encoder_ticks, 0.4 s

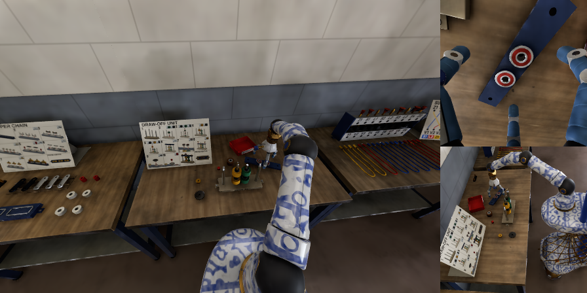R joints 28 59 17 60 -11 63 1, 635 -185 927, 2 8 -100, 97 -26 0, 124, tips 0 -70 147, 61 35 147, -61 35 147. Torso joints 591. Base. Camera 23 144 1621, 73 -6 -68, -8 -100 0
2366,2719,2238,2735,1927,2762,2056,124,0,-70,147,61,35,147,-61,35,147,591,0,0,2048

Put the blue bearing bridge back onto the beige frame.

2362,2760,2229,2740,1924,2714,2055,125,0,-71,147,61,35,146,-61,35,146,591,0,0,2048
